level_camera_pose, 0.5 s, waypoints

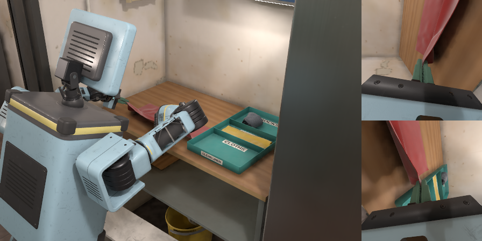R 27 884 1578, 50 52 69, 35 -85 39, 2. L -292 884 1861, 62 53 59, -35 85 -40, 2. Base. Camera 969, 0 47 88, 100 0 0
R507721644550552569535415539002 L427721715562553559465585460002 B500500500

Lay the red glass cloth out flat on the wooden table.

R501729638549555568537417541000 L422728709561556557463583458000
